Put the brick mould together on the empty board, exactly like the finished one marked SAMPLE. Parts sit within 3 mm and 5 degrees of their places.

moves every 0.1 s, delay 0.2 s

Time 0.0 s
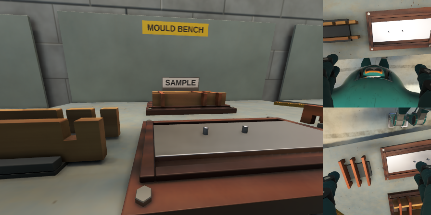C512 R580453275500600500400500504126t500425646i512574647m488574647e625430227 L499448281500600500600500496126t500575645i512426647m488426647e436425299

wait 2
R502500502500500501500
R504500506501500502500
R506500510501500504500e502504501
R509501514501501505500e502504500
R513501517502501506500e504506502
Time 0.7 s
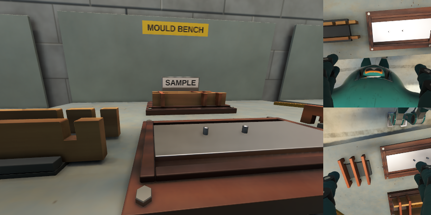C512 R582453277497600501400497503126t500425646i512574647m488574647e626432228 L499448281500600500600500496126t500575645i512426647m488426647e436425299

R516502521502501506500e505509504
R519504524503501507500e505510505
R522508527503501507500e505512506
R525509529503501507500e505512507
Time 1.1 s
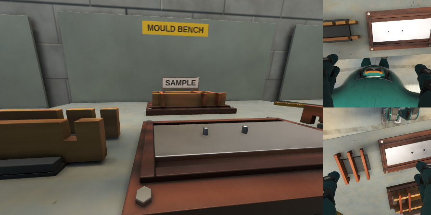C512 R587453285488599503401488505126t500425646i512574647m488574647e627434229 L499448281500600500600500496126t500575645i512426647m488426647e436425299

R528513531503502507500e505513509
R531516532503502506500
R533520533503501504500
R535524532502501503500e504513513
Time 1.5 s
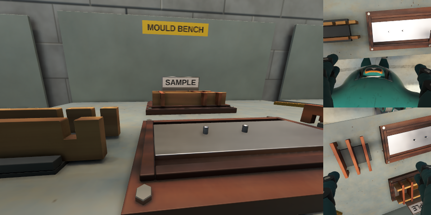C512 R600459300476597508403476506126t500425646i512574647m488574647e630441233 L499448281500600500600500496126t500575645i512426647m488426647e436425299

R535528531502502502500e502510512
R536530529e501509512
R536533526501501498500e500511515
R536534524500500496500e499509515
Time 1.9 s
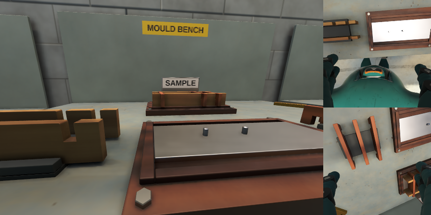C512 R616471313473596511404472507126t500425646i512574647m488574647e631447239 L499449282500600500600500496126t500575645i512426647m488426647e436425299

R534534521499499495500e498508516
R534532517499499494500e498506514
R532531513499499493500e498505513
R531528510498499492500e497504513
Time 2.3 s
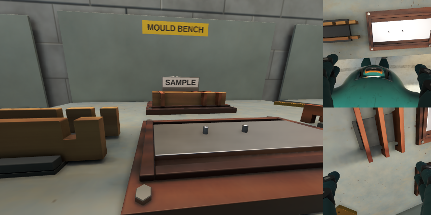C512 R631485322478597509403477507126t500425646i512574647m488574647e630451246 L499448281500600500600500496126t500575645i512426647m488426647e436425299

R529524508497498492500e496503513
R527520506497498492500e496502512
R525517504498498492500e497501510
R521514502498498493500e497501508
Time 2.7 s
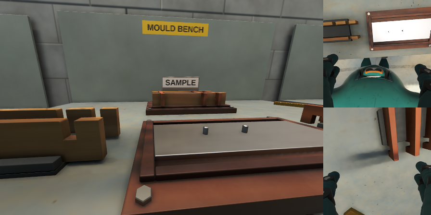C512 R643496325487599505401487505126t500425646i512574647m488574647e629452251 L499448281500600500600500496126t500575645i512426647m488426647e436425299

R518510501498498494500e497500507
R514507500498498494500e498499506
R510504500498499496500
R507502500499499497500
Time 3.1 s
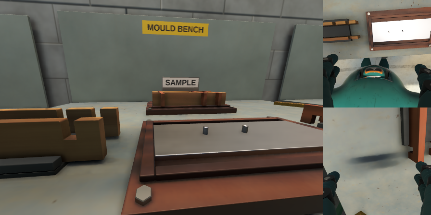C512 R652501326497600502400497502126t500425646i512574647m488574647e628452255 L499448281500600500600500496126t500575645i512426647m488426647e436425299

hold
hold
hold
B500499501
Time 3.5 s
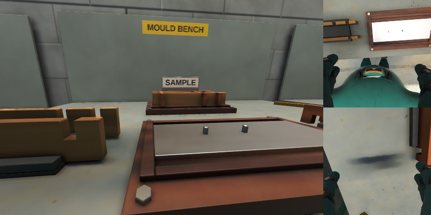C512 R654502326500600500400500501126t500425646i512574647m488574647e627452257 L499448281500600500600500496126t500575645i512426647m488426647e436425299

B499497502
B498494505
R501501499 B497491508
B496488510
B495484512
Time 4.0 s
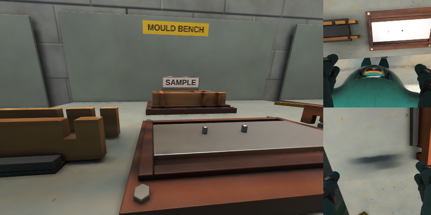C512 R654502326500600500400500501126t500425646i512574647m488574647e628452256 L499448282500600500600500496126t500575645i512426647m488426647e436425299

B495481514
B494479517
B493477519
B492474521
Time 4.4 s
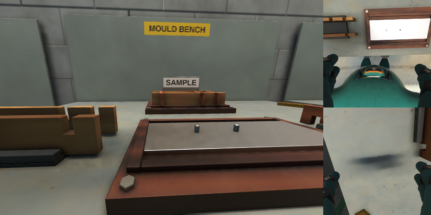C512 R655502326500600500400500501126t500425646i512574647m488574647e628452256 L499448281500600500600500496126t500575645i512426647m488426647e436425299

B492472522
B492470524
B491468526
B490466527
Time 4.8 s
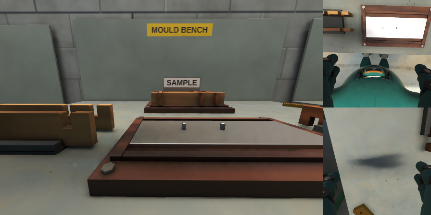C512 R655502326500600500400500501126t500425646i512574647m488574647e629452257 L499448281500600500600500496126t500575645i512426647m488426647e437425298

B490464528
B490463529
B489462530
B489461531
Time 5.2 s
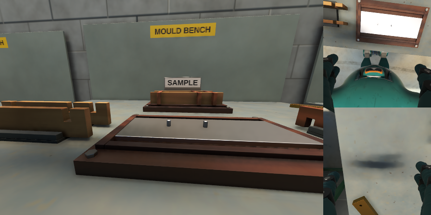C512 R655502326500600500400500501126t500425646i512574647m488574647e629452257 L499448281500600500600500496126t500575645i512426647m488426647e437425298

B489461532
B489461532
B489461531
B489460531
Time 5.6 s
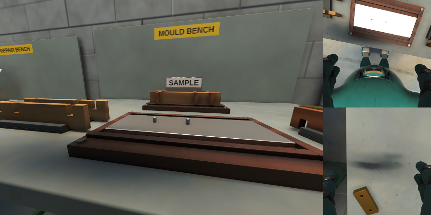C512 R655502326500600500400500501126t500425646i512574647m488574647e629452257 L499448281500600500600500496126t500575645i512426647m488426647e437425298

B489460531
B489461531
B489463530
B490464529
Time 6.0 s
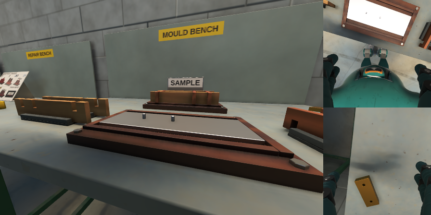C512 R654502326500600500400500501126t500425646i512574647m488574647e629452257 L499448281500600500600500496126t500575645i512426647m488426647e437425298

B490465528
B490466527
B491468525
B492471524
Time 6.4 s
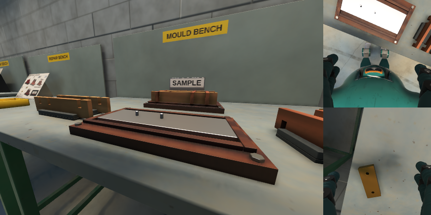C512 R655502326500600500400500501126t500425646i512574647m488574647e627452256 L499448281500600500600500496126t500575645i512426647m488426647e436425299

B492473522
B493475520
B493477518
B494480516
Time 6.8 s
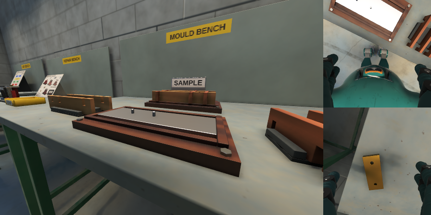C512 R654502326500600500400500501126t500425646i512574647m488574647e628452257 L499448282500600500600500496126t500575645i512426647m488426647e437425298

B495483514
B496486511
B496489509
B497492507
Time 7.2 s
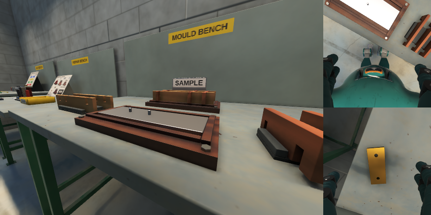C512 R654502326500600500400500501126t500425646i512574647m488574647e628452257 L499448281500600500600500496126t500575645i512426647m488426647e436425299

B499495505
B500497502
hold
hold
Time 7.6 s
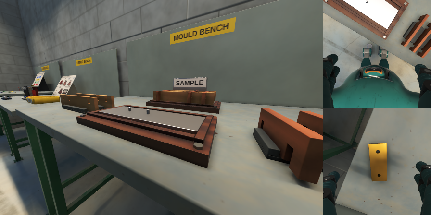C512 R654502326500600500400500501126t500425646i512574647m488574647e627452257 L499448281500600500600500496126t500575645i512426647m488426647e436425299

hold
hold
hold
R500510501t500503500i500497500m500497500 Lt500497500i500503500m500503500
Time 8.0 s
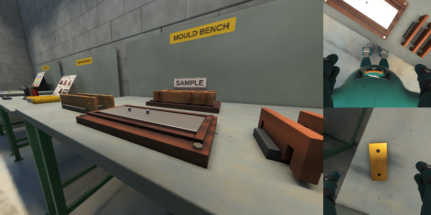C512 R654502326500600500400500501126t500425646i512574647m488574647e627452256 L499448281500600500600500496126t500575645i512426647m488426647e436425299

R499520503t500512500i500489500m500489500 Lt500488500i500512500m500512500
R499528504i500488500m500488500 Lt500488500i500512500m500512500
R499531504t500510500i500489500m500489500 Lt500489500i500511500m500511500
R499530503t500507499i500490499m500490499 Lt500493500i500511500m500511500
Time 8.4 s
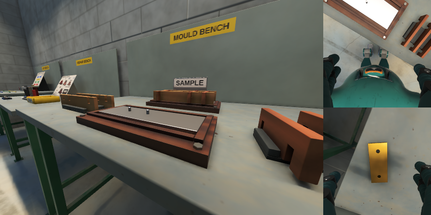C512 R654507327500600500400500501117t500432646i512567647m488567647e628454257 L499448281500600500600500496118t500568646i512433647m488433647e436425299

R499525503t500506500i500489500m500489500 Lt500494500i500511500m500511500
R500519502t500506500i500489500m500489500 Lt500495500i500511500m500511500
R500513501t500506500i500488500m500488500 Lt500494500i500511500m500511500
R500507500t500507500i500489500m500489500 Lt500493500i500511500m500511500
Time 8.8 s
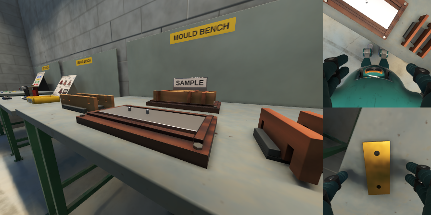C512 R654519328500600500400500501097t500441646i512555647m488555647e628457258 L499448281500600500600500496097t500559646i512445647m488445647e436425299

Rt500508500i500495500m500495500 Lt500492500i500511500m500511500
Rt500509500i500495500m500495500 Lt500491500i500511500m500511500
Rt500509500i500496500 Lt500491500i500512500m500512500
Rt500498500i500498500m500499500 Lt500491500i500512500m500512500
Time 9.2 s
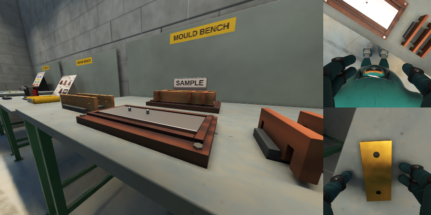C512 R654522328500600500400500501077t500450646i512544647m488544647e628459258 L499448281500600500600500496074t500550646i512459647m488459647e436425299

Rt500506500i500491500m500491500 Lt500492500i500512500m500512500
Rt500518498i500481498m500481498 Lt500490500i500506500m500506500
Rt500533493i500472495m500472495 Lt500489500i500506500m500506500
Rt500500499i500504500m500504500 Lt500488500
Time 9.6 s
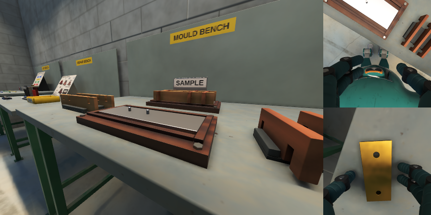C512 R654522328500600500400500501072t500453646i512542647m488542647e628459258 L499448281500600500600500496054t500541646i512471647m488471647e436425299

Rt500489501i500513501m500513501 Lt500497499i500504499m500504499
Rt500487501i500516501m500516501 Lt500489496i500510497m500510497
Rt500493501i500512501m500512501 Lt500497499i500501499m500501499
Rt500498500i500508500m500508500 Lt500488497i500506498m500506498
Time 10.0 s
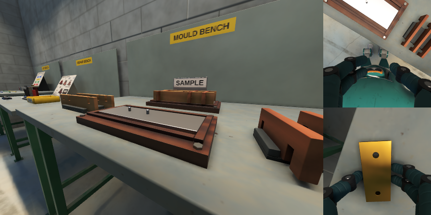C512 R654522328500600500400500501052t500464645i512534646m488534646e628459258 L499448281500600500600500496036t500530646i512476647m488476647e436425299

Rt500505500i500498500m500498500 Lt500500502i500495502m500495502
R499501500t500505500 Li500496501m500496501
Rt500505500i500495500
Rt500505500i500495500m500495500
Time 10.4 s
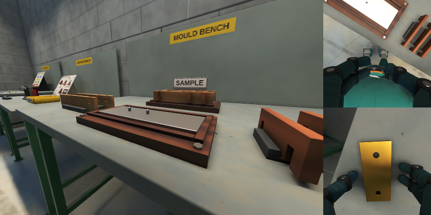C512 R654522328500600500400500501067t500460645i512544646m488544646e628458258 L499448281500600500600500496025t500522644i512480646m488480646e436425299

Rt500505500i500495500m500495500
Rt500505500i500495500m500495500
Rt500505500i500495500m500495500
Rt500505500i500495500m500495500
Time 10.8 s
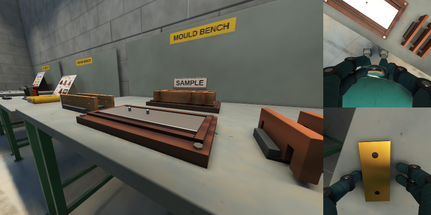C512 R654522328500600500400500501057t500465645i512539646m488539646e628458258 L499448281500600500600500496031t500525646i512476646m488476646e436425299

Rt500505500i500495500m500495500
Rt500499500i500495500m500495500
Ri500495500m500495500
Ri500495500m500495500
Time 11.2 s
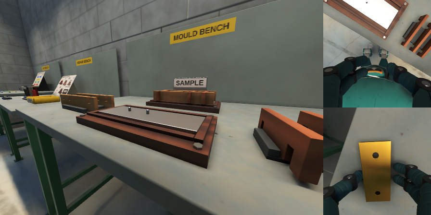C512 R654522328500600500400500501049t500469646i512535646m488535646e628458258 L499448281500600500600500496031t500525646i512476646m488476646e436425299

Ri500495500m500495500 L498501501500499500500
Ri500495500m500495500 L492504505500496500500e486497498
R500500500i500495500m500495500 L482509510500493500500e471494494
R500499500t500502500i500499500m500499500 L471514514500488500500e456492488
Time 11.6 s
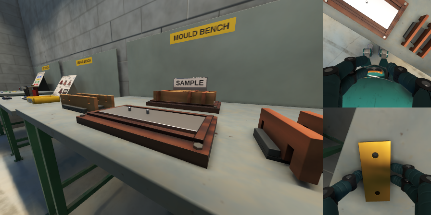C512 R654522328500600500400500501045t500467646i512530646m488529646e628458258 L499449282500600500600500498031t500525646i512476646m488476646e433425299

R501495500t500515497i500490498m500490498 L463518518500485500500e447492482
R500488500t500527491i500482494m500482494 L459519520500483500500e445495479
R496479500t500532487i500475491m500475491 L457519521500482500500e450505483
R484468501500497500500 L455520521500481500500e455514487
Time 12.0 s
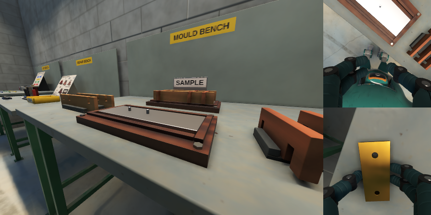C512 R654521328500600500400500501042t500468646i512528647m488528647e628458258 L487454288500600500599500513031t500525646i512476646m488476646e418422294

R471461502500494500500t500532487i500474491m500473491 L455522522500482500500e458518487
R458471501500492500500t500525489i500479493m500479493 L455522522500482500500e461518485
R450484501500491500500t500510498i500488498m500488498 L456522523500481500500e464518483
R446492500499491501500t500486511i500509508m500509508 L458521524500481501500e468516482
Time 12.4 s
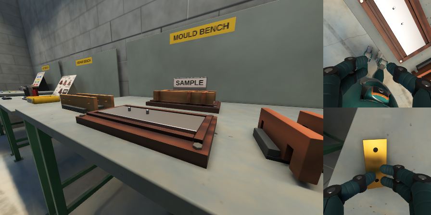C512 R647509328500600500400500496000t500495636i512508640m488508640e628454256 L468463297500600500592500540031t500525646i512476646m488476646e398427287

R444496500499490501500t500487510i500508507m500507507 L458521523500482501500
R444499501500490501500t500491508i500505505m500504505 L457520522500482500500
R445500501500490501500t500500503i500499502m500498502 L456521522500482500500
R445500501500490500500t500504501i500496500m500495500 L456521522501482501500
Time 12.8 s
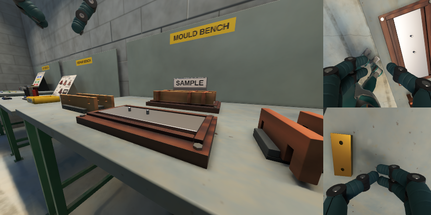C512 R621504329500600500402501480005t500488644i512511646m488510646e628452255 L447474308500600499575500567031t500525646i512476646m488476646e380436278

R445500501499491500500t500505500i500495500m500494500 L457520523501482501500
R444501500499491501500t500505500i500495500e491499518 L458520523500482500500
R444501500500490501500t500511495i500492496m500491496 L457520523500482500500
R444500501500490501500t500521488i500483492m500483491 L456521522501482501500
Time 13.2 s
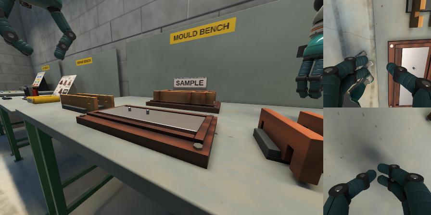C512 R600504329501600500405501468000t500491646i512508647m488507647e626452259 L430482317500600500556500583031t500525646i512476646m488476646e374441272

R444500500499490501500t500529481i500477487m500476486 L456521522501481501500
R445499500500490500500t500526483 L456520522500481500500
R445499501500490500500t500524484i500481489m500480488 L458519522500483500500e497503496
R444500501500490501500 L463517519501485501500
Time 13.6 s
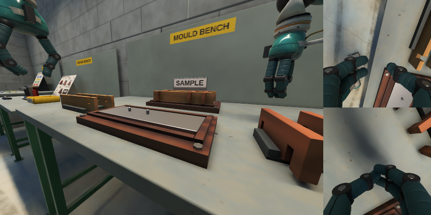C512 R575504329500600500411500454000t500498643i512502644m488501645e620453270 L411491327500600500531500595031t500525646i512476646m488476646e369445267

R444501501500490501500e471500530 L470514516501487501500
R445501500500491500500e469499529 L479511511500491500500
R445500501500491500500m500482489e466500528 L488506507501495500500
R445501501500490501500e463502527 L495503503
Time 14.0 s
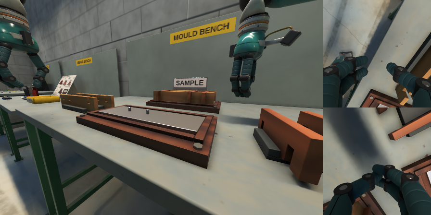C512 R548505330500600500420500440000t500500642i512500644m488499644e605454286 L394499336501600499507501600031t500525646i512476646m488476646e368447266

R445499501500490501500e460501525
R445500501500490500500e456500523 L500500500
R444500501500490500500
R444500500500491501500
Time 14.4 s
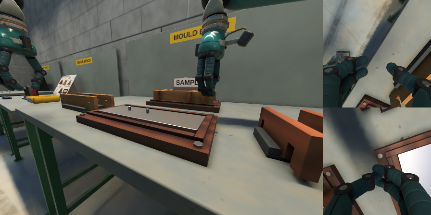C512 R524504330500600500430500429000t500500642i512500644m488499644e587453298 L392499337500600500504500600031t500525646i512476646m488476646e368447266

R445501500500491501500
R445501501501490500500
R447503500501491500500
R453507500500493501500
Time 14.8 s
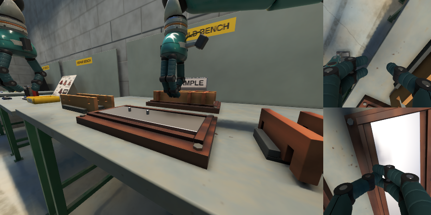C512 R502505330500600499439499421000t500500642i512500644m488499644e571454303 L392500337500600500504500600031t500525646i512476646m488476646e368447266

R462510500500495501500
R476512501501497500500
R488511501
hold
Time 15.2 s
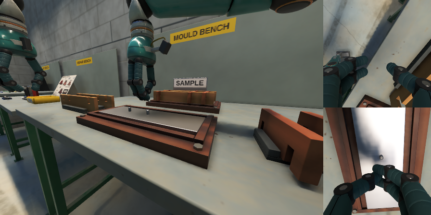C512 R481508330500600499449499414000t500500642i512500644m488499644e550456305 L392500337500600500504500600031t500525646i512476646m488476646e368447266

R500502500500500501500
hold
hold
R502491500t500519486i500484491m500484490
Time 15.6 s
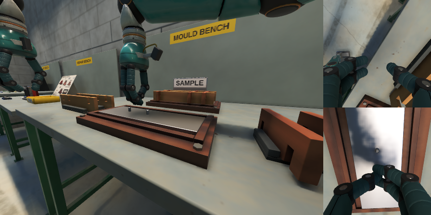C512 R479510331500600500449500414000t500500642i512500644m488499644e549457306 L392500337500600500504500600031t500525646i512476646m488476646e368447266

R507484500t500503496i500500498m500500498
R520483499500502500500t500475503i500519502m500522502
R535486499500505500500t500461504i500534503m500537503
R546491500500508500500m500534503
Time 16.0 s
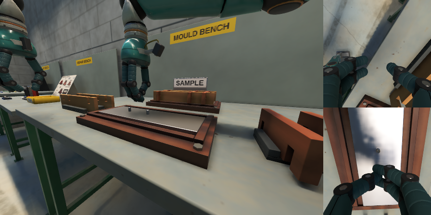C512 R481506331500600500449500414000t500499642i512502644m488501644e553454305 L392500337500600500504500600031t500525646i512476646m488476646e368447266

R551495499499509500500t500475501i500526501m500526501
R552498499499509500500
R553499499500509499500
R553500498500509499500
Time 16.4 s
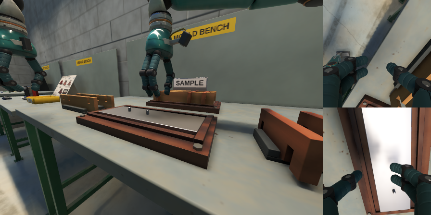C512 R501502330499600500439499420057t500461646i512535647m488536647e573453303 L392500337500600500504500600031t500525646i512476646m488476646e368447266

R552500498499510500500
R552500499499510500500i500501500
R553500499500509500500e540496477
R554500499500509499500
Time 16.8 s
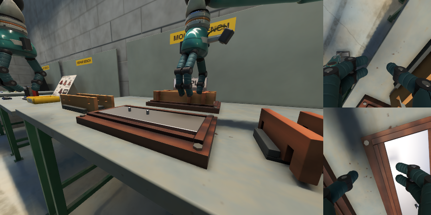C512 R524502329499600500428500430064t500458646i512540647m488540647e593454295 L392500337501600500504500600031t500525646i512476646m488476646e368447266

R553499499500509499500
R553499499499509500500
R553500498499509500500
R553500498500510500500
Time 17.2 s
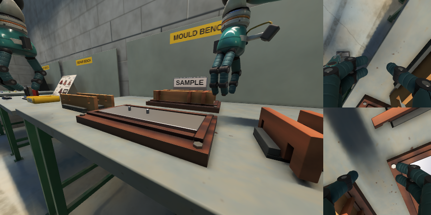C512 R548502329500600500420500441064t500458645i512540647m488540647e609452283 L392499337500600500504500600031t500525646i512476646m488476646e368447266

R552501499500510500500
R553501500500509499500
R553501499500509499500
R553500499500509500500e515495473
